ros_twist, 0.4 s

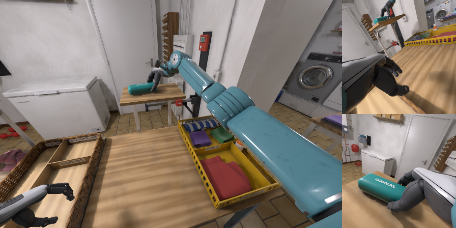R 743 -62 386, 11 50 -86, 97 11 19, 53, tips 15 12 125, 21 81 125, 4 80 125. L 355 283 162, -2 -39 -92, -84 51 -19, 41, tips 15 -19 125, 21 -75 125, 4 -75 125. Base. Head -14 34. Camera 143 -22 612, 80 -20 -57, -25 -97 0

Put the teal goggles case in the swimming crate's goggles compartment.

right_twist: {linear: {x: -0.008, y: -0.009, z: 0.023}, angular: {x: 0.00, y: 0.00, z: 0.00}}
right_gripper: {position: 0.038}
right_thumb: {thumb_x: 0.001, thumb_y: 0.003, thumb_z: -0.001}
right_index: {index_x: -0.001, index_y: -0.006, index_z: -0.001}
right_middle: {middle_x: 0.000, middle_y: -0.004, middle_z: -0.001}
left_twist: {linear: {x: 0.000, y: 0.000, z: 0.000}, angular: {x: 0.00, y: 0.00, z: 0.00}}
left_gripper: {position: 0.041}
left_thumb: {thumb_x: 0.000, thumb_y: 0.000, thumb_z: 0.000}
left_index: {index_x: 0.000, index_y: 0.000, index_z: 0.000}
left_middle: {middle_x: 0.000, middle_y: 0.000, middle_z: 0.000}
cmd_vel: {linear: {x: 0.000, y: 0.000}, angular: {z: 0.000}}
head: {pan: 0.00, tilt: 0.00}
